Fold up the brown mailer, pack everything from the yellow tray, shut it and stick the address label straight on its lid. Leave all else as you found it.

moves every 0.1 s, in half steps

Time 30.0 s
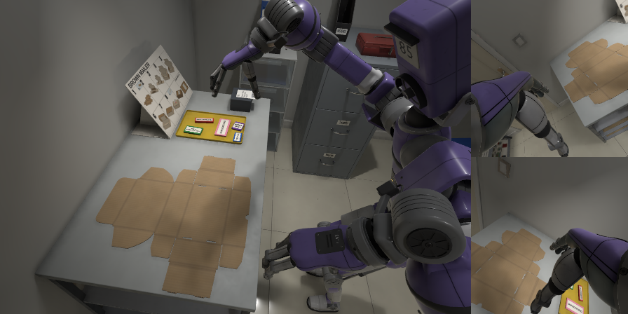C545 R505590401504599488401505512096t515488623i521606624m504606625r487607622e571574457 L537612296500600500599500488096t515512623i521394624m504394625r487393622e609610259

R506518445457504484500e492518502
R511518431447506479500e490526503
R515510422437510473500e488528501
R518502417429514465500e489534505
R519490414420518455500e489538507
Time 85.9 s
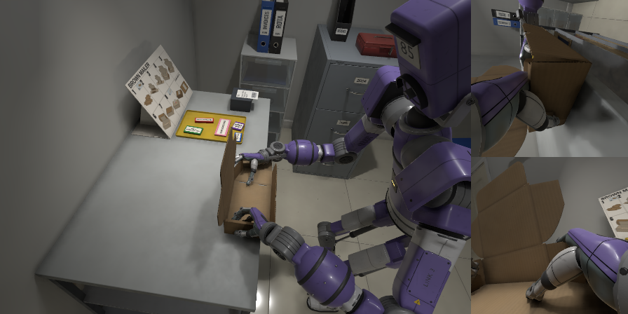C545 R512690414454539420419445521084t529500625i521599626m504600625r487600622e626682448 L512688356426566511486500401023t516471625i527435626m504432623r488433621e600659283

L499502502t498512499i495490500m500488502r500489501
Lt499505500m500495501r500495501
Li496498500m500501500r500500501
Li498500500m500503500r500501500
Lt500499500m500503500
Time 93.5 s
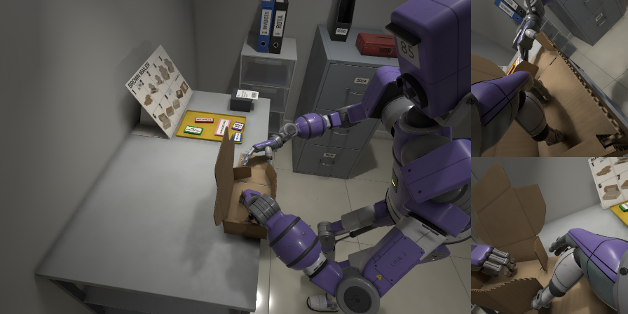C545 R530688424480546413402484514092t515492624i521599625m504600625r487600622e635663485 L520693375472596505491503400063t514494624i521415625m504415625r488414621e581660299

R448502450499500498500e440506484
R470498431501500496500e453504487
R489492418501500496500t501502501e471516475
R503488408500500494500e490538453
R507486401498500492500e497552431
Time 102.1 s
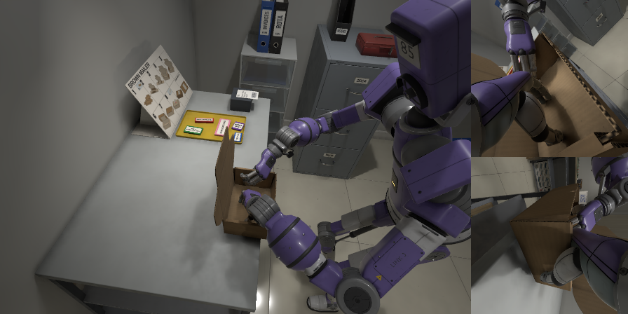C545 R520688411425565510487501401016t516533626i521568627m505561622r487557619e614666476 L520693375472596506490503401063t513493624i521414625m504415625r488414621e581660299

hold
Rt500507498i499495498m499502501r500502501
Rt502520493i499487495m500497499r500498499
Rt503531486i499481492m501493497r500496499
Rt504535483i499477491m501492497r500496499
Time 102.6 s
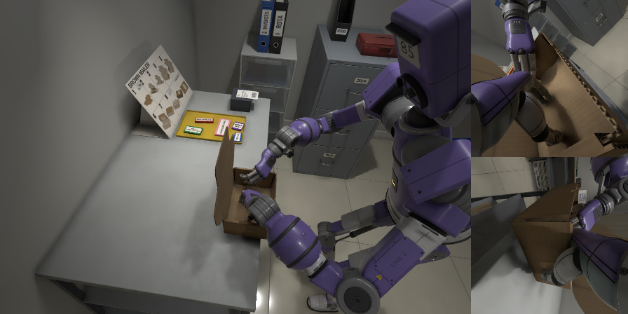C545 R521688412425565511486500401012t515537624i522565626m504564624r488561621e615666476 L520693375472596506490503401063t513494624i521415625m504415625r488414621e581660299

Rt504533484r500496499
Rr500496499
Ri498487495
Rt504531484m500499500
Ri499487495r501497499
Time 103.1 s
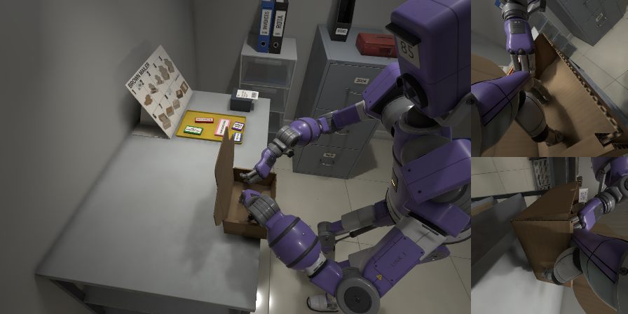C545 R521688412426566512485501401004t515540624i520558624m505560623r487559621e614666476 L520693375472596506490503401064t513494624i521415625m504415625r488414621e581660299

R497508495
R497514495m500498499
R499522496
R499528496
R499536496i499486494
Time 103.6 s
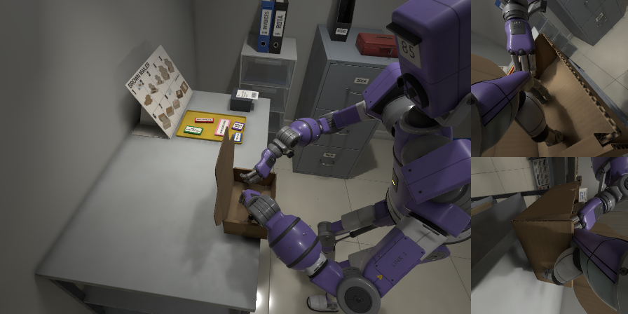C545 R521688412426566512484500401004t514539624i521558624m505559622r488559621e615666476 L520693375471596506491503400063t513494624i520415625m504415625r488414621e581660299

R497542497
R497544497
Rt506531484
R497528497
R497512497
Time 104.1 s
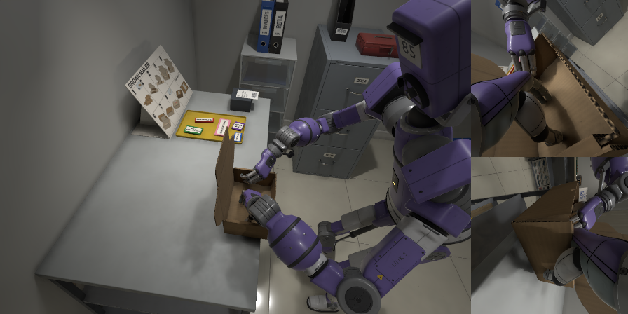C545 R521689412427567512484500401004t512539624i520557624m505559622r488559621e614666476 L520693375471596506491503400063t513494623i520415625m504415625r488414621e581660299

R497506497
hold
hold
R498504494t504527488i500488495
R498502494t502512496i500495498m500499500r500499500
R498498494t500499500i499500500m500501500r500501500
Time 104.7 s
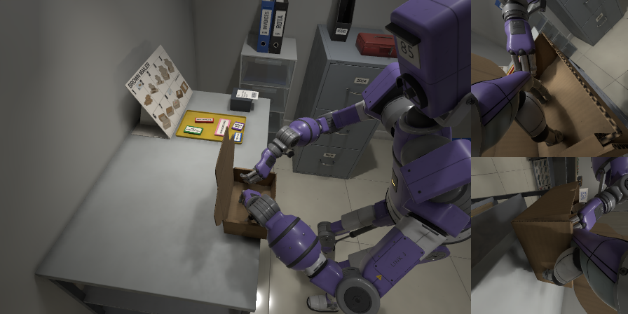C545 R521688412426566512485501401006t514538624i521558624m505560623r488559621e614666476 L520693375472596506491503401063t513494624i521415625m504415625r488414621e581660299

R498494494i499501500
Rt499499499i500502500m500502500r500502500
Rt499500499i500503500m500503500r500503500
Rt500498499i500505500m500505500r500505500
Rt500487500i500511501m500512502r500510500
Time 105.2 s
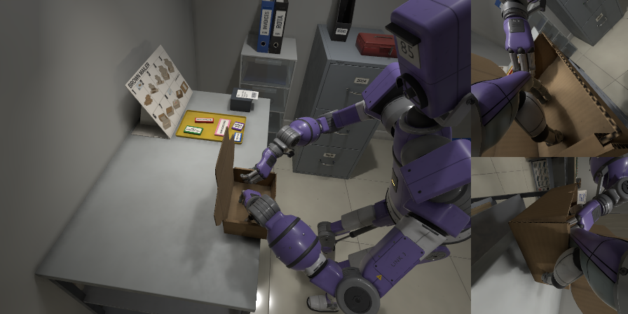C545 R521687411425565510486500401015t514533624i520563624m505564623r488564621e614666476 L520693375472596506491503401063t513494624i521415625m504415625r488414621e581660299

Rt501484500i500511501m500512502r500510500
Rt501488500i500507501m499508502
Rt501496500m499502501 Li500502501m500502500r500504500
R502500499498500486500t501501500m500498501 L499502496t502488501i500506501m500504500r500508500
R512492499495500466500 L499460498t503476499i500513500m500507499
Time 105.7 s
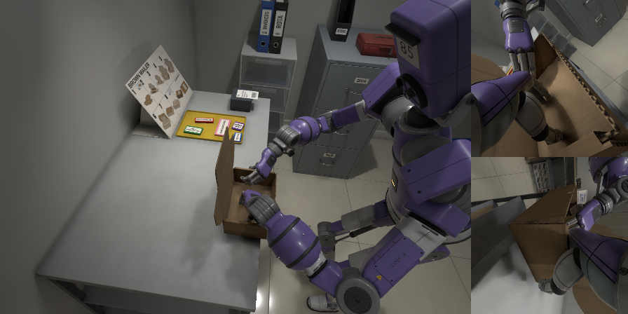C545 R522687411429570510486500401037t515521624i521572625m504573625r488572621e614666477 L520693374473596505490503401055t514488624i520417625m504418625r488420622e581660299

R518486497494500452500m500499500 L500418500t504466494i500520498m500510498
R522484496493500448500r499500501 L506394498t503468491i500520496m500513498r500506500
R524488496492500446500 L509410477498502494500t502477492i500517496m500514498
R522488496494500446500 L509434446496504486500t498518505i501494502m500500502
R519490495495498448500 L512462418494504479500m500496502
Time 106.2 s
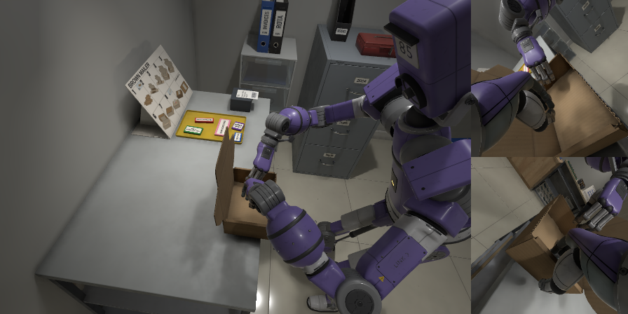C545 R529685410467594505486500401036t515521624i520572625m504572625r487573622e601659476 L522671368478597505489502401015t516463621i521435624m504431624r488426622e576652295

R522490496493498448500 L517480405494504477500r500501500
R518492499494500460500 L515510422495504481500
R508496500 L509542454497502488500
R502500499 L504564483
R500502500499500498500 L500568494498500499500
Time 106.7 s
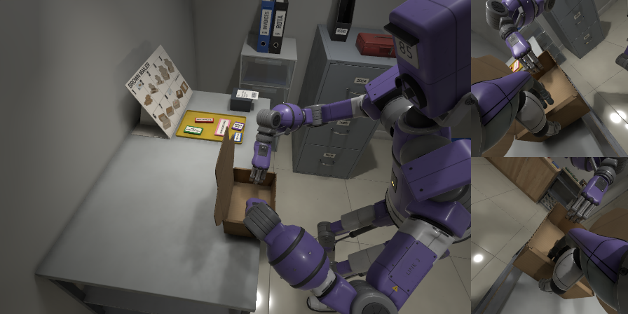C545 R532683410489599501487500401036t515521624i520572625m504572625r487573622e595656474 L525679354489599502487501401036t515479624i521428625m504428625r488427622e580649288

L499552498
L500526500
R500500500
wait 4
L501498498
hold
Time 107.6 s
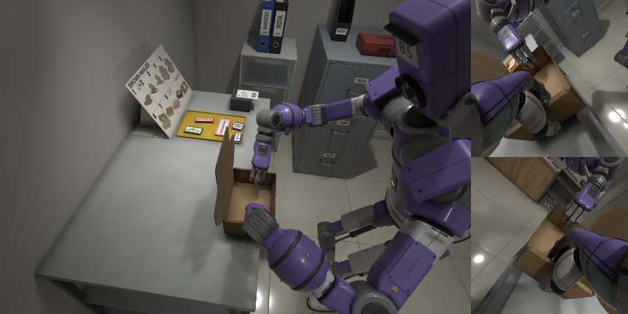C545 R532683410490599501487500401036t515521624i520572625m504572625r487573622e595656474 L525684354489599502487500401036t515479624i521428625m504428625r488427622e582651288

L502500499
hold
hold
Rt500503500i501496500m500497500r500496500 Lt500496500i500503500m500503500r500503500
Rt500504500i501495500m500495500r500494500 Lt500494500i500505500m500505500r500505500
Rt500504500i500495500r500494500 Li500505500r500505500
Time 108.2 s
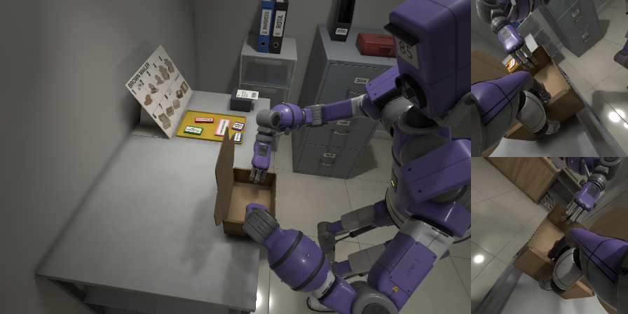C545 R532683410490599501487500401029t515524624i521568626m504569625r487568622e595656474 L525684353489599502487500401028t515475624i521432625m504431625r488431622e582651288

Rt500504500i500494500m500495500r500494500 Lt500495500i500505500m500505500r500505500
Rt500503500i500495500m500495500r500494500 Lt500496500i500505500m500505500r500505500
Rt500503500i500494500m500495500r500494500 Lt500496500i500505500m500505500r500505500
Rt500503500i500494500m500495500r500494500 Lt500496500i500505500m500505500r500505500
Rt500504500i500494500m500495500r500494500 Lt500496500i500505500m500505500r500505500
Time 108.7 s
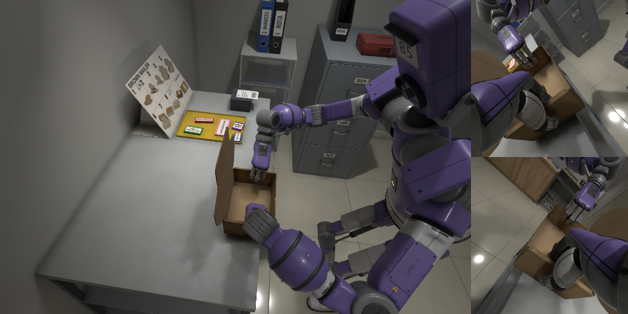C545 R532683410490599501487500401017t515529624i521559626m504562625r487559622e595656474 L525684353489599502487500401015t515468624i521439625m504439625r488438622e582651288

Rt500504500i500494500m500495500r500494499 Lt500496500i500505500m500505500r500505500
Rt499504500i500494500m500495500r500494499 Lt500496500i500506500m500505500r500505500
Rt499504500i500498499m500495500r501499500 Lt500496500i500501500m500501500r500505500
Rt500504500m500495500 Lt500499499i500502499m500501499r500501500
Rt500500501m500497500 Lt501486495i499509496m500504497r500503499
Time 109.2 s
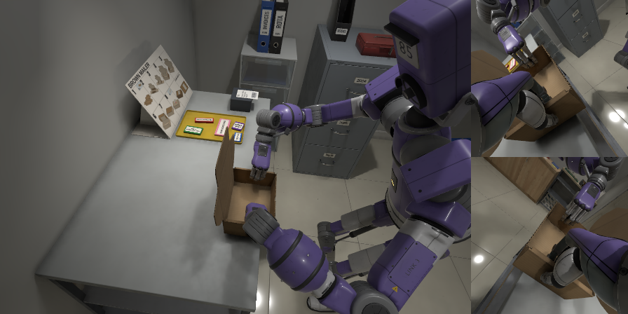C545 R532683410490599501487500401008t515533625i521556625m504556626r488556622e595656474 L525684354489599502487500401009t515466624i521442626m504441625r487442622e582651288

Rt501512496i499489497m500497498r500497499 Lt503475489i499516493m501508496r501505498
Rt503524490i498483494m501493496r500495498 Lt504468485i498520491m501510495r501506497
Rt504532484i498479491m501490494r500494497 Lm501510496
Rt504531485 Lt504472486
Rt504531485i499479490m500490495r501495498
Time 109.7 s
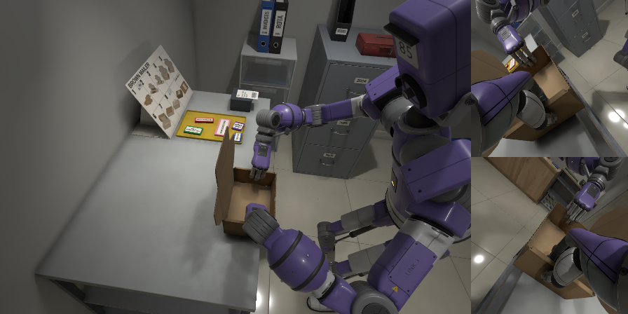C545 R532683410490599501487500401004t515536624i522554626m504554625r487554621e595656474 L525684354489599502487500401003t515462623i516444624m504443624r488443621e582651288

hold
hold
R497500505 L495500503
R482500519 L481500515
R467498533 L466500529
R457498540 L458498536500498500500
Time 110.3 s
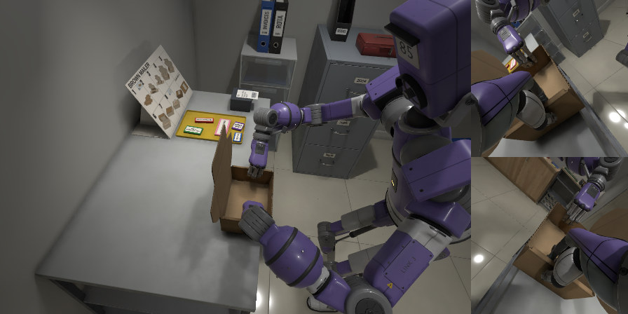C545 R529683413490599501487500401003t515535624i522554626m503554625r488554622e594655474 L521684357490599502486500401003t515462623i517444624m504443625r488443621e578652292

R457500540500498500500 L459500533
R455502543 L460500535
R455504543 L460500535500496500500t503472487i503520492
R455504543502500501500 L458500536
R460502537 L461502533
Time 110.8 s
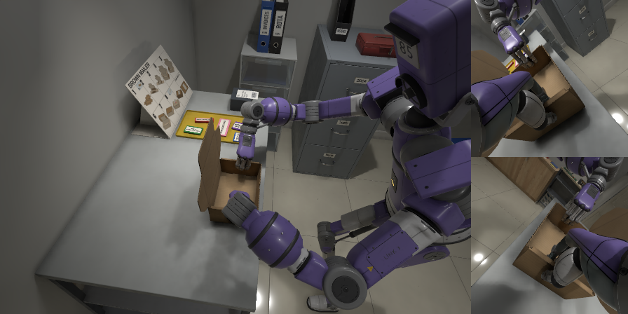C545 R518683423490599500489499401003t515536624i522554626m503554625r488555622e589651473 L511684366490600502488501401003t516462623i520444625m504443625r488443621e569651304

R475502525 L476502519i499518492
hold
L498502499
Li502519491
B500499501
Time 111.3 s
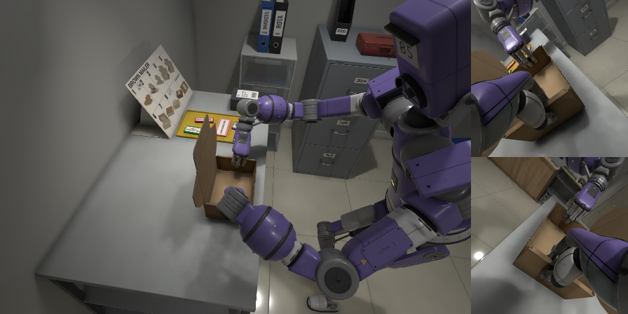C545 R515683426489599501489500401003t515536624i522554626m503554625r488554622e587650472 L508684369490599502488501401003t515462623i517444625m504443625r488443621e567650307

B501496505
Li503520490 B503491514
B505485524
Li501519491 B507480534
Li497514494 B509475542
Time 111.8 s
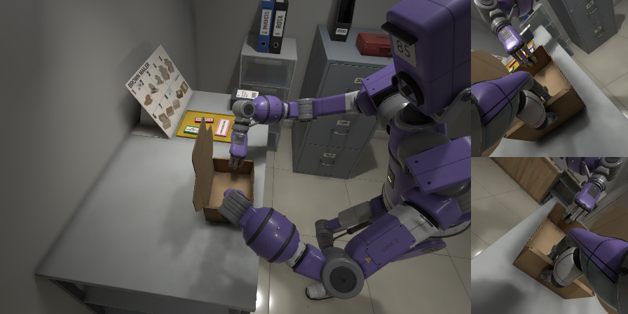C545 R511683423489599500495500400003t515536624i522554626m503554625r488555622e580650474 L508684366490599501494501400003t516462623i525445625m505444625r488444621e571650308

B511471548
B512467554
Li497516493 B513465558
B514463561
B514463562
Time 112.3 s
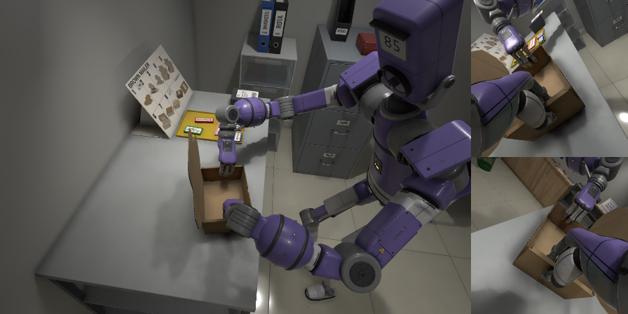C545 R500683413489599498515500401003t515536624i522554626m503554625r488554622e558650476 L508684357490599499514501401003t515462623i522444625m504443625r488443621e581650311

B514464560
B513466557
B512468552
B510472547
B508476539
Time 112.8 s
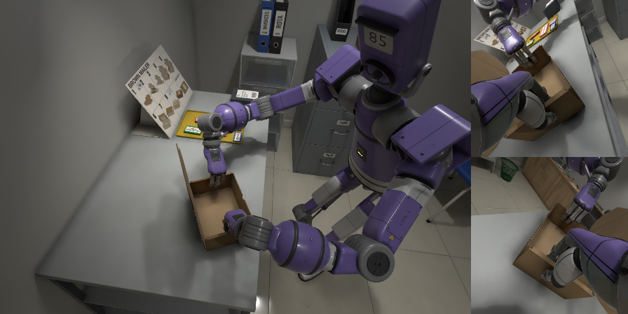C545 R491683401490599496534500406003t515536624i522554626m503554625r488554622e536650474 L510684347490599497533501406003t515462623i521444625m504443625r488443621e591650317

B506481530
B505486522
B503493512
hold
hold
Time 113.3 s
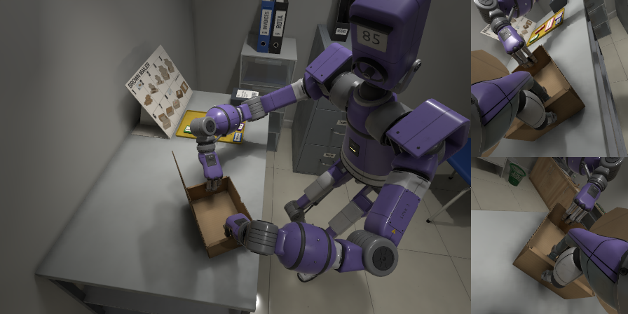C545 R489683396490599495540500408003t515536624i522554626m503554625r488554622e528650472 L512684344490599497540501408003t515462623i521444625m504443625r488443621e594650320

hold
hold
hold
R500500500500500500500t501516494i498489496m501495498r500497499 L500500500500500500500t501486495i499509497m500505498r500503499
Rt499500500i500499500m500499500r500499500 Lt500499500i500501500m500501500r500501500
Rt500499500i500501500m500501500r500501500 Lt500501500i500499500m500499500r500499500
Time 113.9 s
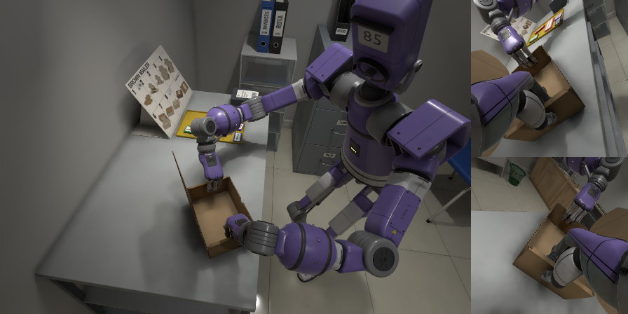C545 R489683396490599495540500409005t515534624i522554626m503555625r487555622e528650472 L512684344490599497539501408005t515463624i521443625m504443625r487443621e594650320

Rt500499500i500502500m500502500r500502500 Lt500501500i500498500m500498500r500498500
Rt500499499i500502499m500502499r500503500 Lt500501499i500498499m500498499r500497500
Rt500498500i500502500m500503500r500503500 Lt500502500i500498500m500497500r500497500
Rt500492500i500511499m500510500r500508500 Lt500509500i500491500m500491500r500492500
Rt500488500i499516499m500514500r500514500 Lt500514500i500487500m500487500r500487500
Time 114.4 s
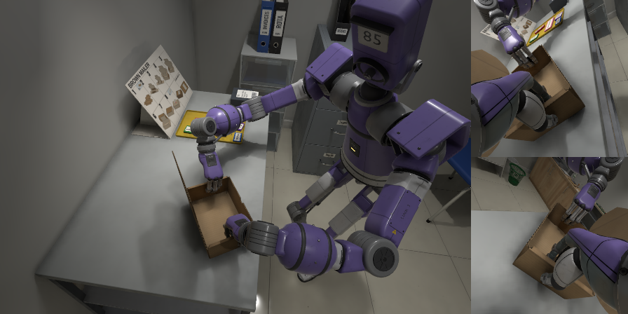C545 R489683396490599495540500408014t515531624i522559626m503560625r487560622e528650472 L512684344490599496539501408014t515467624i522438625m504438625r487438622e594650320

Rt500488500i499516499m500514500 Lt500513501i500487500m500488500r500487500
Rt500493500i499509500m501509500r500510500
hold
hold
Lt500501500
hold
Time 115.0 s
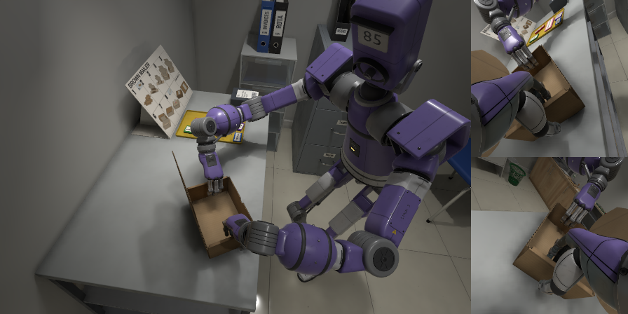C545 R489683396490599495540500408040t515519624i521575625m504574625r487574622e528650472 L512684344490599497539501408040t515481625i522426625m504426625r487425622e594650320

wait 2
R500486500 L500482500
R501460502 L499452498
R499438502500502500500 L500428492504496499500
R497432503500504500500 L502426483513486495500
R489438513499520496500 L502440468527470491500
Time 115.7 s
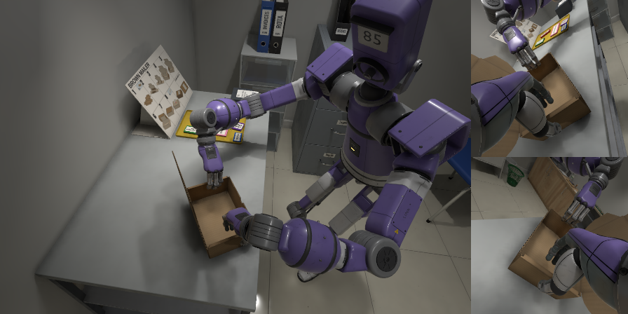C545 R489673396490599495539500408040t515519624i521575625m504574625r487574622e526646473 L512672342492600500543503410040t515481625i522426625m504426625r487425622e593646317

R477454533500546494500 L506464453542454485500
R473472548502564491500 L512488443551444481500
R470480553501570489500 L515492438555438480500
R470484551499570490500 L515494438553438482500
R468488552499572490500 L515492436555438482500
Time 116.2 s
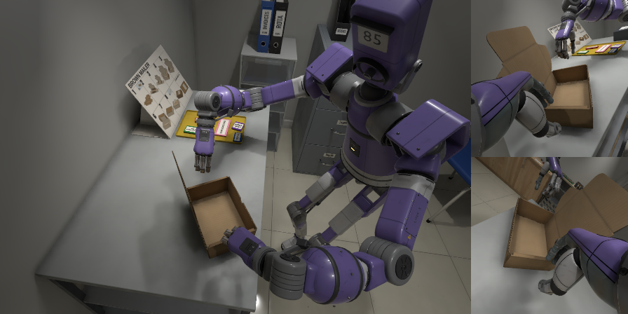C545 R482665407496600500488499401040t515519624i521575625m504574625r487574622e528645484 L515666330497592539581525447040t515481625i522425625m504426625r487425622e602648314

R476488541500558492500 L515492438555438480500
R489494519 L516494442553440480500
L518496442553440482500
R499502498500500500500 L518498444553440482500
L514498457542454485500
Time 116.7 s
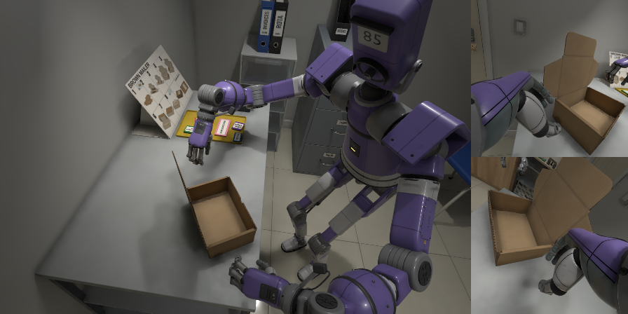C545 R479663413500600500463500407040t515519624i521575625m504574625r487574622e529645488 L518663315479565573598519511040t515481625i522425625m504426625r487425622e616654313

L507498480521476493500
hold
R500500500
L500500500500500500500
hold
hold
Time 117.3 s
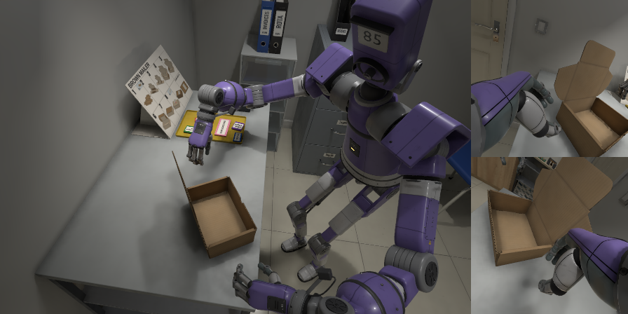C545 R479663413500600500463500407040t515519624i521575625m504574625r487574622e529645488 L519663313473559576596514523040t515481625i522425625m504426625r487425622e620655313

hold
hold
R502498499
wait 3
Rt500499501i500501501
Rt500493502i501509502m500505501r500495498
Rt500482502i501517502m501516502r501477485
Rt500475499i502525499m501525501r502467465
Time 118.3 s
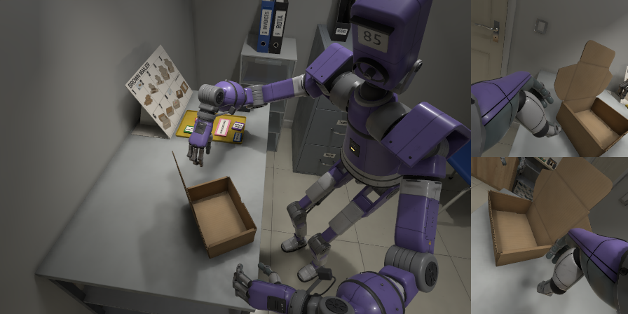C545 R479663413500600500463500407056t515511626i522584627m504580626r488566618e529645488 L519663313473559576596514523040t515481625i522425625m504426625r487425622e620655313

Rt500477497i502522497m502526499r502474456
Rt500485497r502489464
Rr501498479
hold
Rr500500496
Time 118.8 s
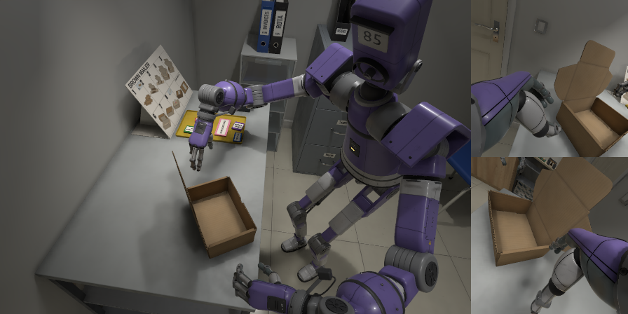C545 R479663413500600500463500407096t515488623i524606624m506606625r490540568e529645488 L519663313473559576596514523040t515481625i522425625m504426625r487425622e620655313

R505506526500512500500t500505501i500495501m500495500
R512514571500532500500t500511502i500489501m500489500
R517520607500548500500t500512501i500488501m500488500
R518520619500554500500t500513500i500489500m500488500
R516522618500554500500t500503500i500499500m500499500r500500499
